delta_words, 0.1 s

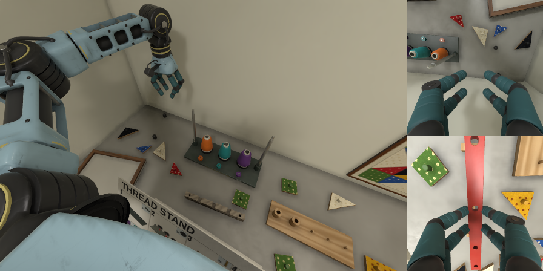R 470 556 -115, 0 100 -1, 47 0 88, 17, tips 18 -16 130, 19 17 131, -19 17 131, -19 -16 131. L -130 352 512, 0 100 0, -92 0 38, 29, tips 19 23 131, 19 -22 131, -19 -22 131, -19 22 131. Base. Head 28 50. Camera 628, 0 77 64, 100 0 0

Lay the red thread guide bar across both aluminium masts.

R left 5 up 39 away 19 tipaway 0 close 15t500521489i500467481m500467481r500532482 L right 0 tipaway 0 open 1i500499500m500500500r500500500 B500500500 E499500
